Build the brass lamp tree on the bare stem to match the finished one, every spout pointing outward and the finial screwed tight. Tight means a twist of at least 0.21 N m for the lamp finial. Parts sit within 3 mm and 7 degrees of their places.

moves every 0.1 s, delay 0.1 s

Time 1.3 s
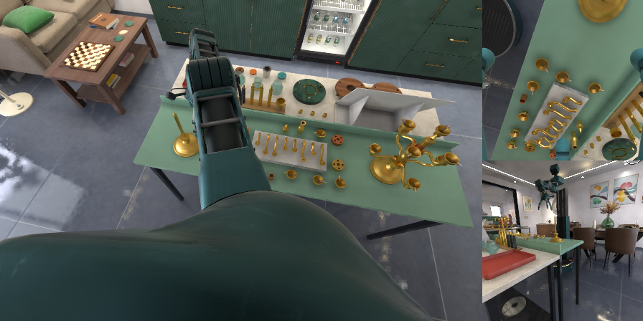C562 R467649376500600500528500596148t500416653i573542653m427542653e485572331

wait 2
R501502502501499501500
R504505505503498502500
R507509509504497504500
R509511513506496505500
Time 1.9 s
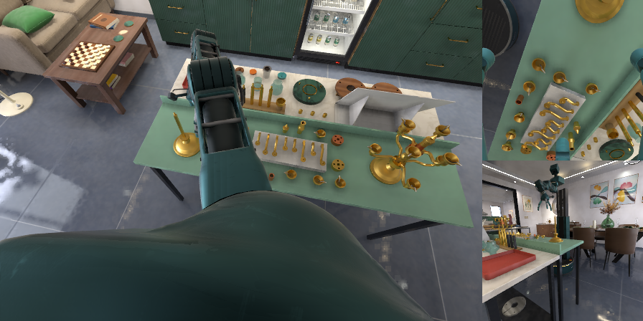C562 R468651377498600502526498596148t500416653i573542653m427542653e486572331

R513516516508495506500
R515517519510494507500e516520498
R519519520512492508500e519526496
R522520520513490509500e521529494
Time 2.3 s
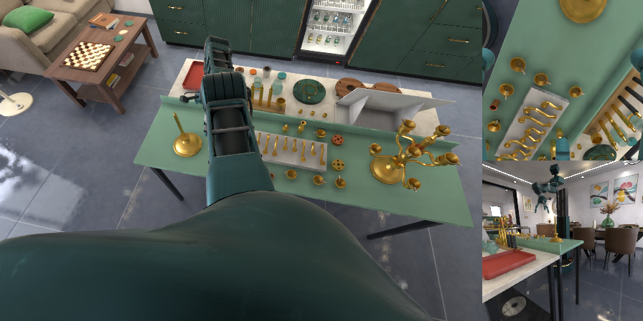C562 R473657384488598514519489597148t500416653i573542653m427542653e491579331

R526520520515489509500e523531491
R529522518517488508500e524535488
R533520516519486507500e525536484
R536521511520484505500e526539481
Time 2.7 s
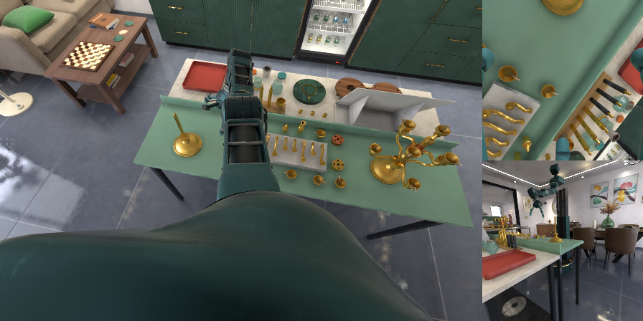C562 R483666393473591531506469595148t500416653i573542653m427542653e500592327

R539520506520483504500
R540518499521481502500
R543517492522480500500
R543517484521479497500
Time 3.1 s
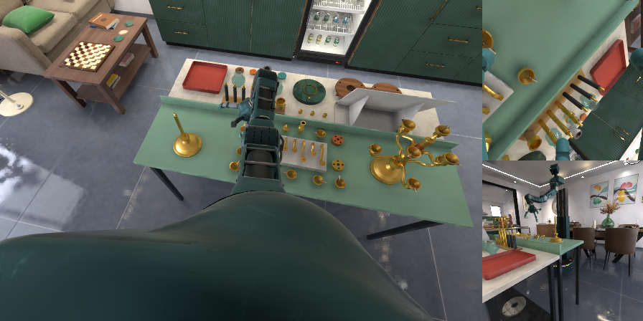C562 R499673395458578547485443581148t500416653i573542653m427542653e511608319

R544516476521478494500
R545515468520478491500
R550514460518478488500
R556512453515480485500
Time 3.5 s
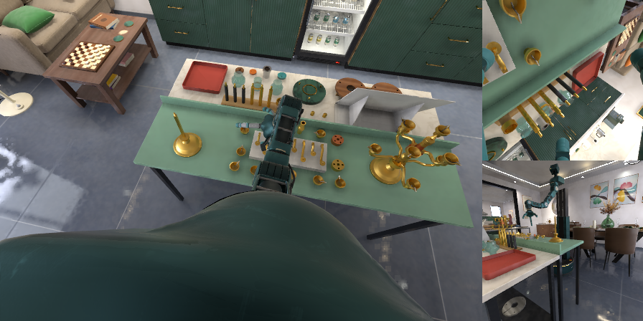C562 R517679384449568553457426553148t500416653i573542653m427542653e519624302

R564511444512482483500
R570510435508484481500
R570509428505486479500
R565508422501488478500
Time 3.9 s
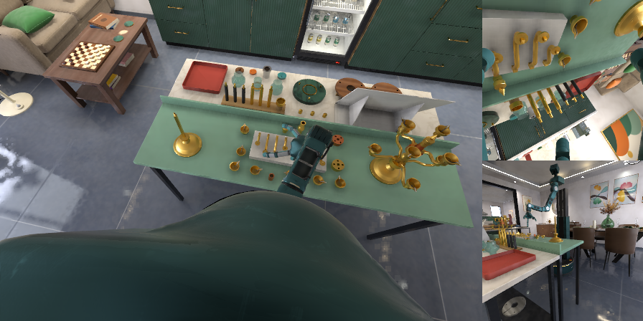C562 R545683360453572551429434527148t500416653i573542653m427542653e523635283

R558506417498489478500
R549504415494490479500
R541502414491491480500
R533500416489492481500
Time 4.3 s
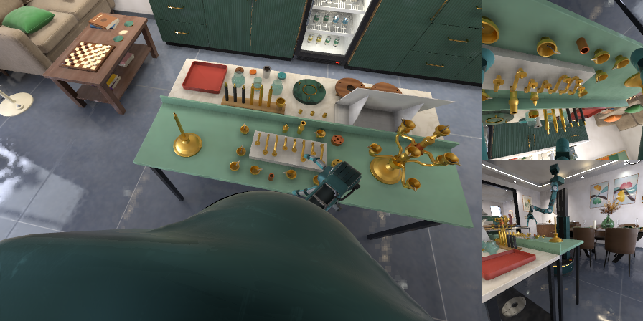C562 R568686325470586542410460517148t500416653i573542653m427542653e521641265

R526498419488492483500
R519496422486493485500
R513493426485495487500
R509492433485497489500
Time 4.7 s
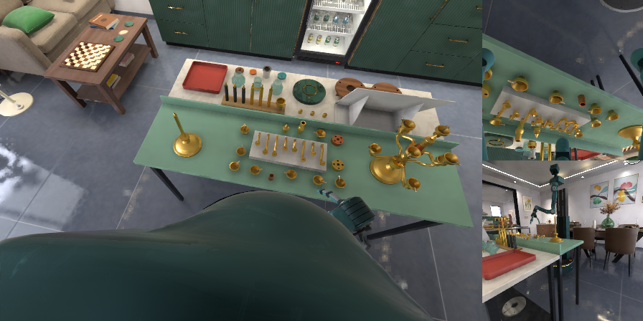C562 R579685291488596524402485511148t500416653i573542653m427542653e512644253

R506492441487499492500
R504493450489501495500
R504494460491503496500
R503496469493503498500
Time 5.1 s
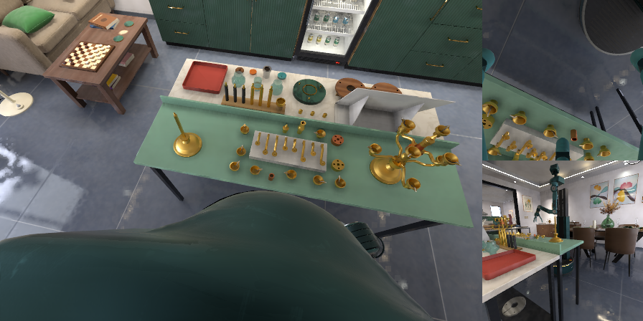C562 R581682267498600507401497512148t500416653i573542653m427542653e505645249

R502497476494503499500
R501498484
R500499492498501500500
R500499497
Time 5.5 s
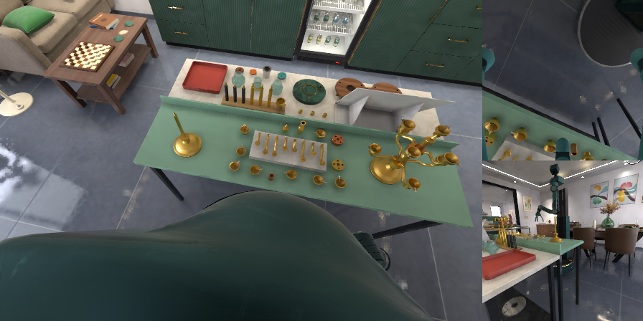C562 R582681258500600501401500516148t500416653i573542653m427542653e504645249

hold
hold
hold
B503500501
B510500502
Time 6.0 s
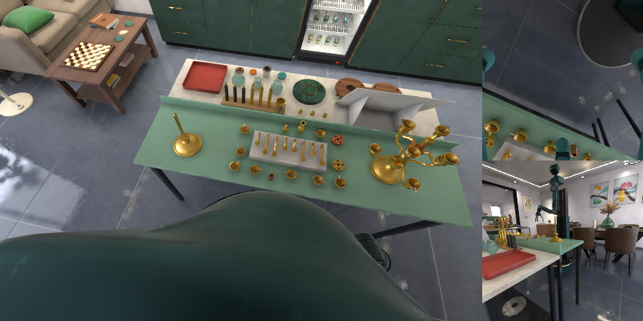C562 R582680258500600500401500516148t500416653i573542653m427542653e504645249

B520500504
B531500506
B542500509
B551501511
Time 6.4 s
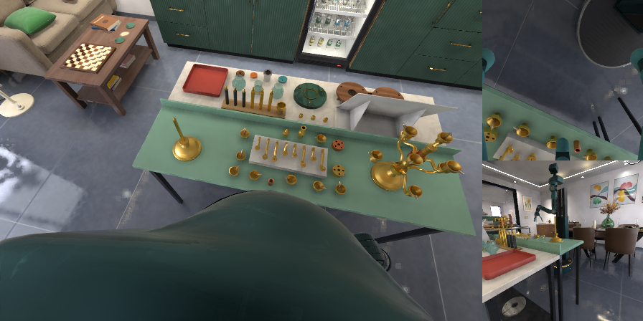C562 R582680259500600501401500516148t500416653i573542653m427542653e504645248

B557501512
B563501512
B567501512
B571501514
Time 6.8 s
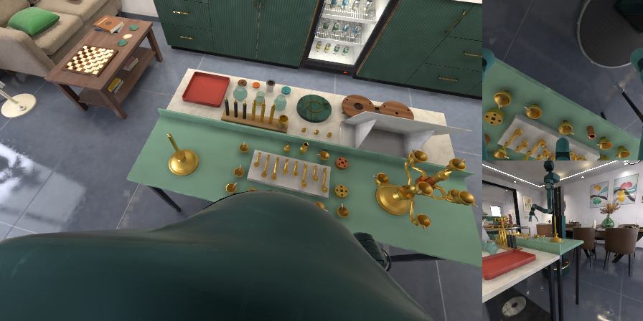C562 R582680258500600500401500516148t500416653i573542653m427542653e504645249

B571501514
B571501514
B569501514
B565501513
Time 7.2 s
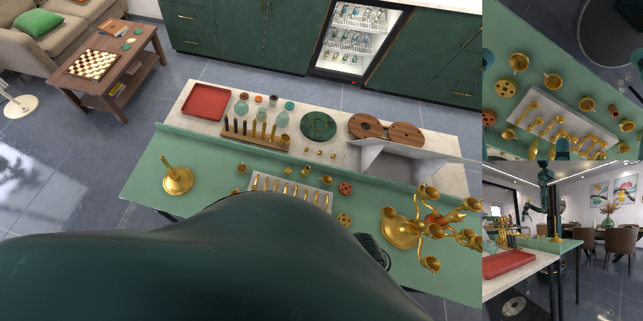C562 R582680258500600500401500516148t500416653i573542653m427542653e503645245

B560501512
B553501510
B545500509
B536500506
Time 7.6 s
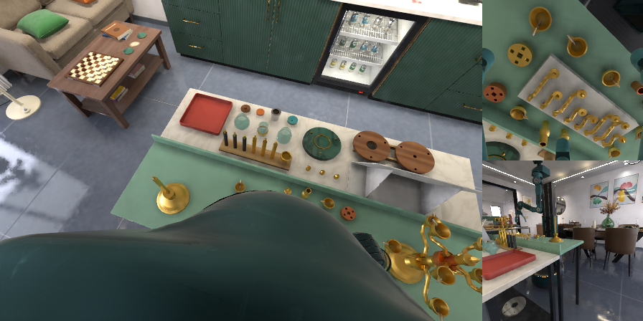C562 R582680258500600500401500516148t500416653i573542653m427542653e503645246

B526500505
B515500504
hold
hold
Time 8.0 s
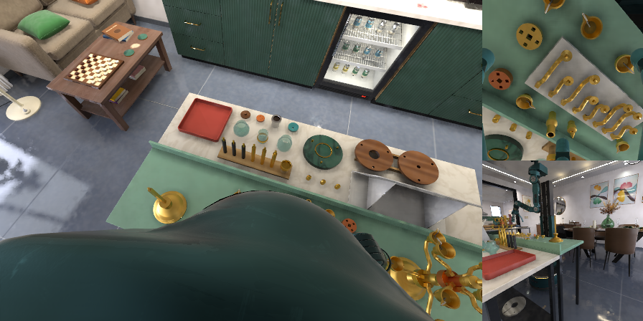C562 R582680257500600500401500516148t500416653i573542653m427542653e504645247

hold
hold
hold
hold
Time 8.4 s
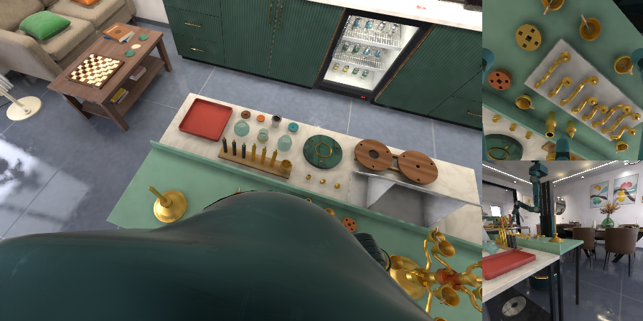C562 R582680258500600500401500516148t500416653i573542653m427542653e504645249

hold
hold
hold
R500501500
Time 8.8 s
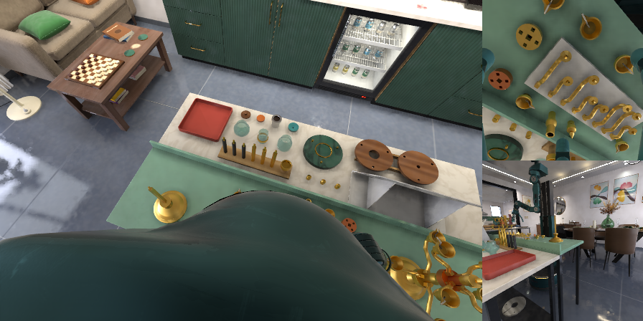C562 R582680258500600500401500516148t500416653i573542653m427542653e504645249

R500507500e500507500
R500516501e500516500
R500524500e499522500
R500525500e499522500
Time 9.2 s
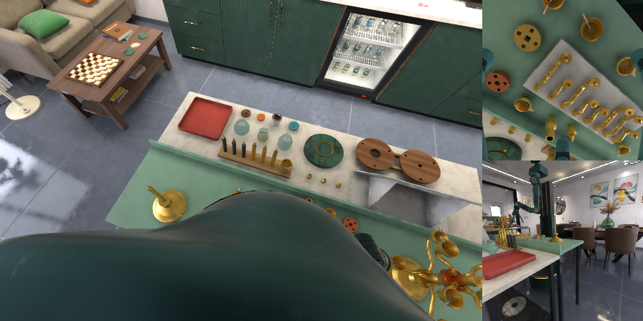C562 R582681258500600500401500516148t500416653i573542653m427542653e504644248

R500524499e499521500
R500518500e501521500
R500510500e502516500
hold
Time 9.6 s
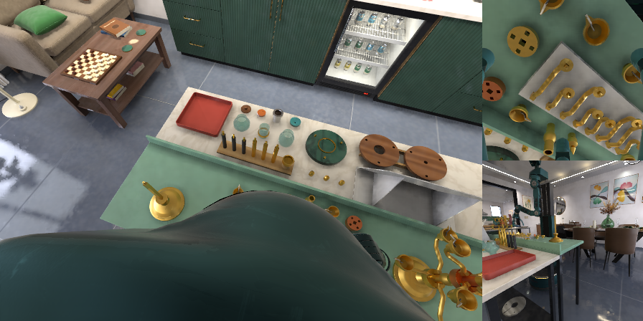C562 R582681258500600500401500516148t500416653i573542653m427542653e504644249

hold
hold
hold
R503503500t500502500i499499500m501499500
R508506500t500507500i494496500m506497500
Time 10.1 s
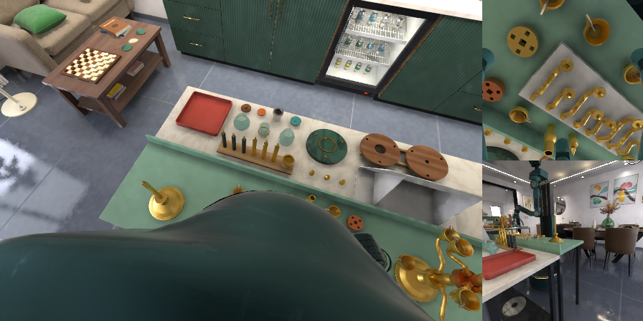C562 R582680258500600500401500516148t500416653i573542653m427542653e504645249

R513508500t500512500i490494500m510494500
R516510500t500511500i490494500m510494500
R518513499t500508500i491495500m509495500
R519515499t500505500i491495500m509495500
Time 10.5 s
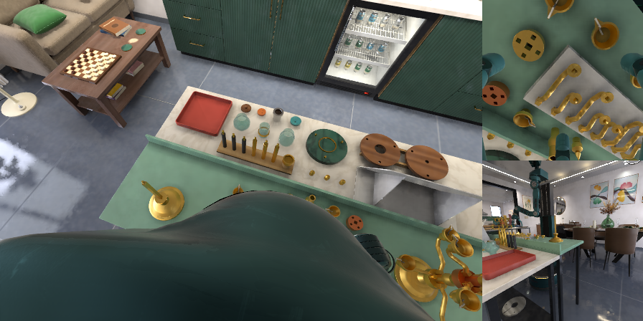C562 R587683258499600500401499516128t500428653i563536653m437536653e508645249

R518517500t500504500i491495500m509495500
R517517501t500506500i491495500m509495500
R515518501t500507500i490495500m509495500
R515520500t500508500i490494500m510494500
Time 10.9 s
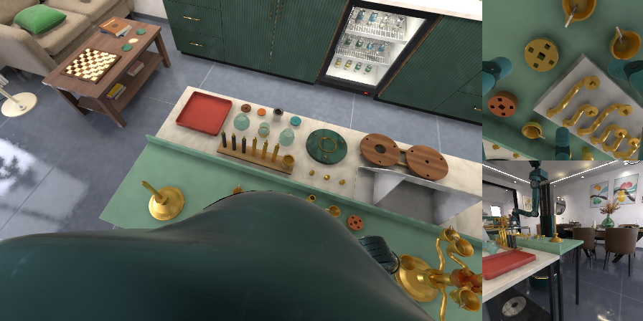C562 R594690258499600500401499516107t500434653i552530653m448530653e513644250

R513522500t500508500i496498500m504498500
R513523501t500508500i496498500m504498500
R511523501t500508500m503498500
R509524501t500499499i495497499m505497499
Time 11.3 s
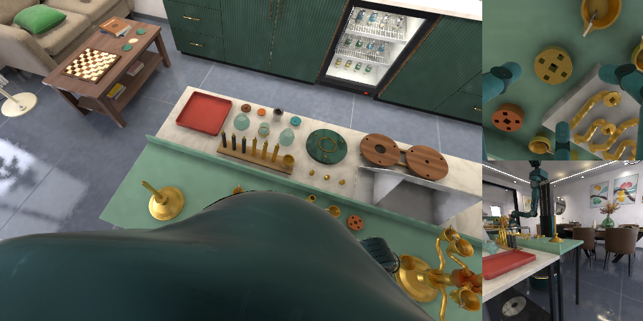C562 R600699258499600500401499516088t500445653i544526653m455526653e518644251

R506523500t500511498i481489496m519489496
R503522500t500504500i500500499m500500499
R501518500i505503501m495503501
R500516500
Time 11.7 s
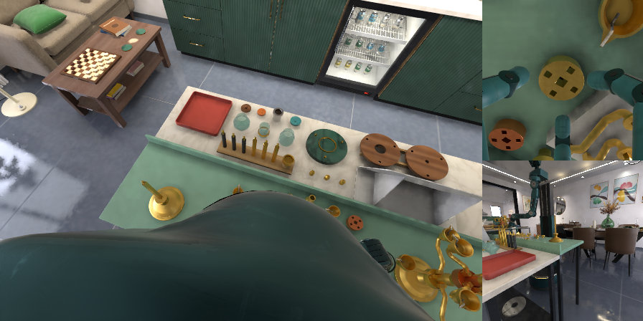C562 R603709258499600500401499516064t500454652i533519651m467519651e521643251

R500513500
R500510500
hold
hold
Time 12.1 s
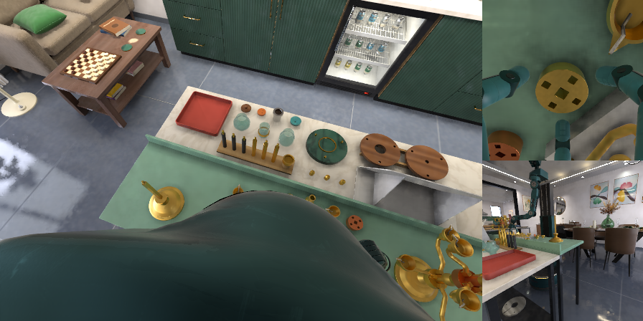C562 R603714258499600500401499516079t500452653i541524653m458524653e522643251

hold
R499504500
R500507500
R501507499
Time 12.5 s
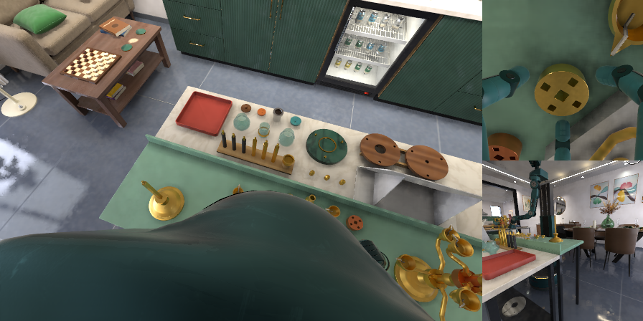C562 R603716258499600500401499516079t500452653i542524653m458524653e522643251

R501506499
hold
hold
hold
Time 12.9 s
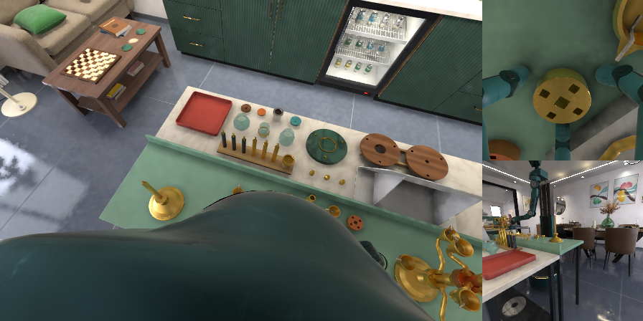C562 R603718258500600500401500516079t500452653i542524653m458524653e523643251

Rt500505500i496497500m504497500
hold
Rt500505500i496497500m504497500
Rt500505500i495497500m505497500
Rt500505500i495497500m505497500
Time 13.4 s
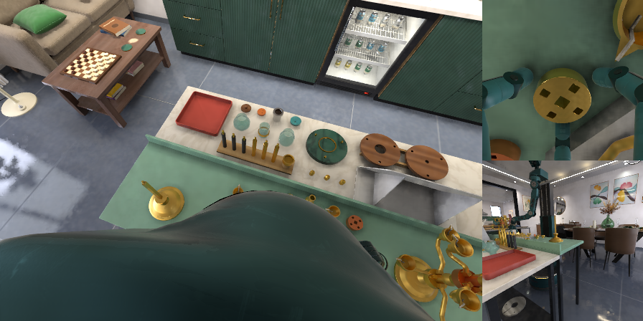C562 R603718258500600500401500516071t500457653i538522653m462522653e523643251

Rt500505500i495497500m505497500
Rt500506500i495497500m505497500
Rt500506500i495497500m505497500
Rt500501500i495497500m500500499
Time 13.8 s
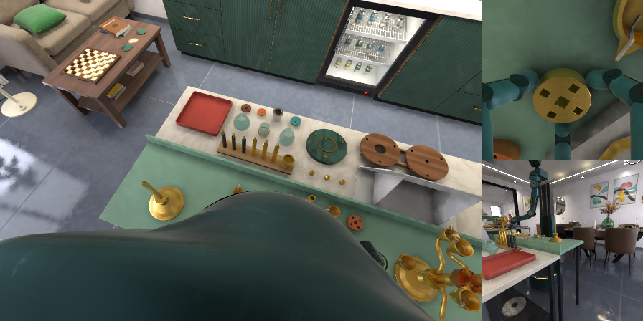C562 R603718258500600500401500516058t500463653i532519653m467519653e523643251

Rt500504499i496498499m505497499
Rt500510497i489493496m513492496
Rt500517494i481489492m521488492
Rt500518494i479488491m523487491
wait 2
R500494500
R500487500
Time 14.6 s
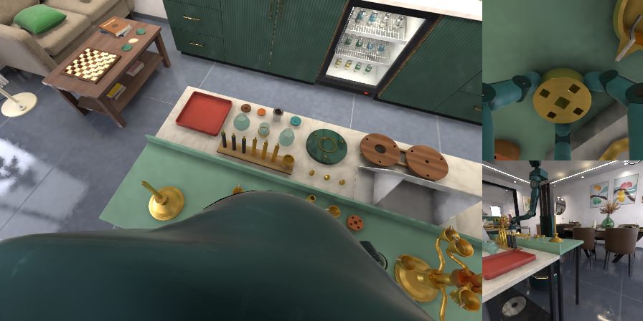C562 R603718258500600500401500516053t500465652i529517652m468518652e523643251

R501481500
R500478500499499499500
R497475502496498499500
R493472506494497499500
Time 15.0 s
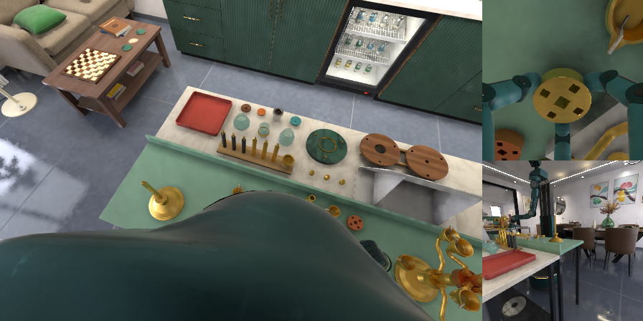C562 R603712258500600500401500516053t500465652i529517652m468518652e521643251

R487469511493495499500
R481469516493494499500
R473469523494492500500
R467470528495491501500
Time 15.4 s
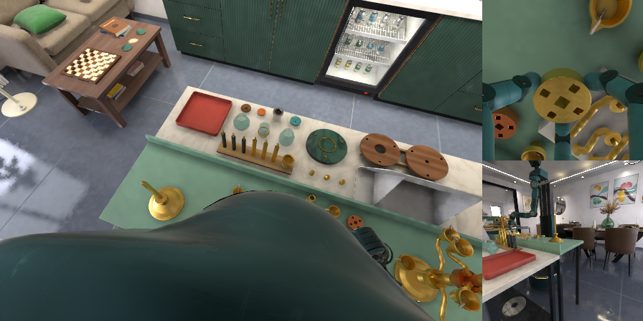C562 R598700261502600490400503509053t500465652i529517652m468518652e515644252

R463472531496490502500
R461475532497489503500
R459478532498488503500
R457479531499488503500
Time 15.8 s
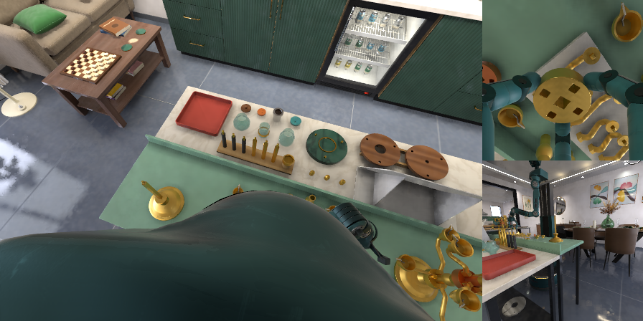C562 R584688274503599485400502495053t500465652i529517652m468518652e508645251

R456480530499487504500
R455482530499486504500
R455484529500485504500
R454484529501484504500
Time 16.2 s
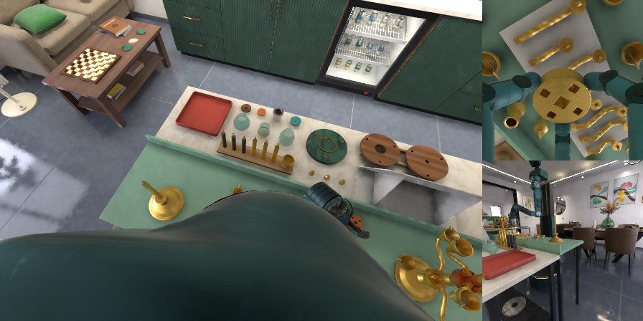C562 R566680286502598483403498477053t500465652i529517652m468518652e503645248

R454484527501483504500
R453484526501482504500
R452484525501481504500
R452483524502481504500
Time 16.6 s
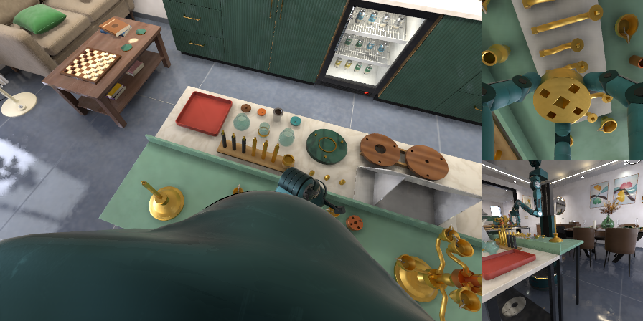C562 R547674297502599484411495454053t500465652i529517652m468518652e502645246

R451484523502481504500
R450485522502481504500
R449486521503481504500
R449487520503481504500
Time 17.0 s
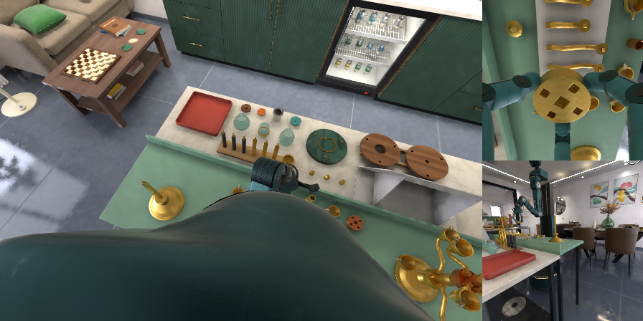C562 R527668306502599487427493432053t500465652i529517652m469518652e503645247

R450487518503481504500
R451487515504481504500m521486491
R450485514505481504500m521486491
R448483512504482504500m521486491
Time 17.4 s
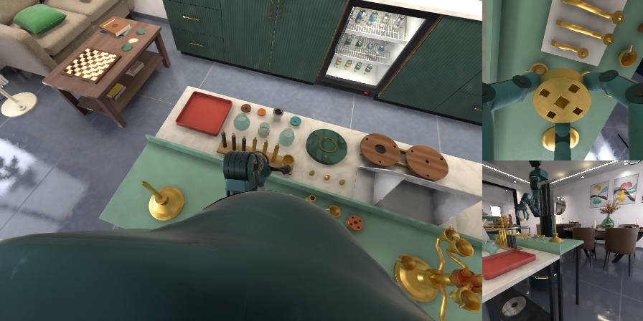C562 R507663313501600492448494415053t500465652i529517652m469518652e503645251

R446482511504483505500m521486491
R446482510505483505500m521486491
R446483508505484505500m521486491
R446483506505485504500m521486491
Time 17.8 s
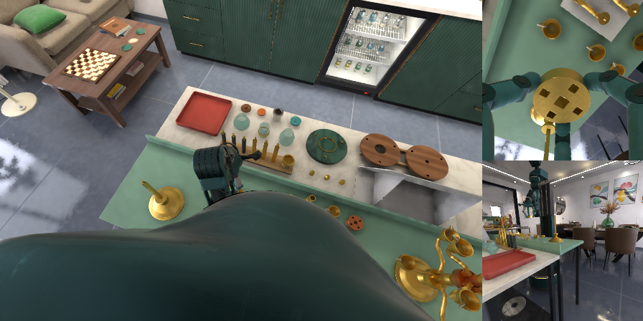C562 R485656318497600498471497404053t500465652i529517652m469518652e499644258

R446483504505486504500m521486491
R446482502505487505500m521486491
R446481500504489505500m521486491
R445480498504490505500m521486491
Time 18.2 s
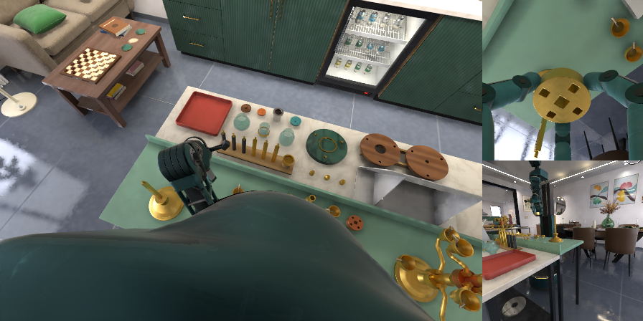C562 R463650320492600504490503401053t500465652i529517652m469518652e491642265

R445481496503491504500m521486491
R446482493502492504500m521486492
R446486491500494502500m521486492
R448492490498497500500m521486492
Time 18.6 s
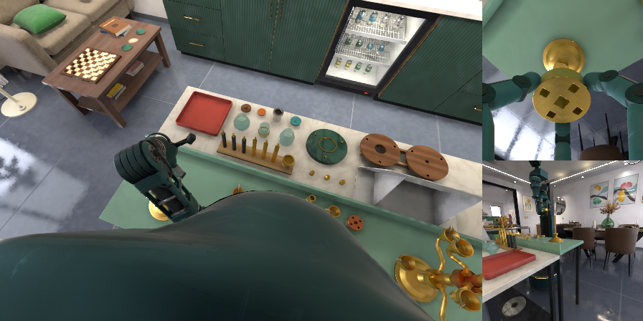C562 R440642318486599507503508400053t500465652i529517652m469518652e479639269

R455502492497500496500m521486492
R465512494496502493500m521486491
R480518496496504492500m520486491
R492518498496504493500m520486491
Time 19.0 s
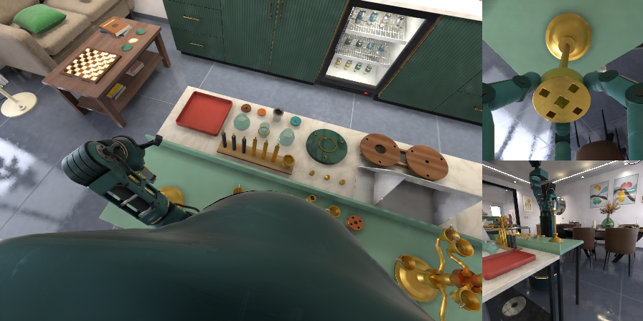C562 R422643315492600503505503400053t500465652i529517652m469518652e467633271

R499516500498503495500m520486491
R501512501m520486492
R501507500m520486492
Rm520486492
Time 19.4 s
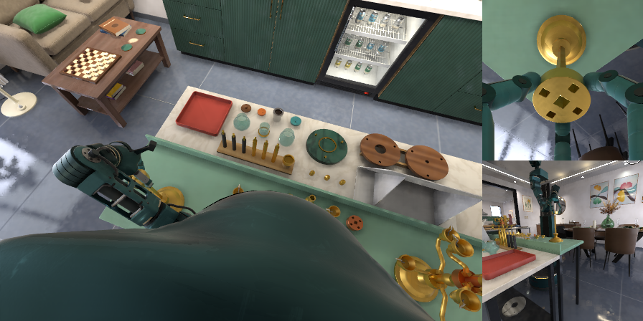C562 R420651314500600499501499400053t500465652i529517652m469518652e465633270

Rm520486492
Rm520485492
Rm520485492
Rm520485492
R501498500m520485491
R501497500m520485491
Rm520485492
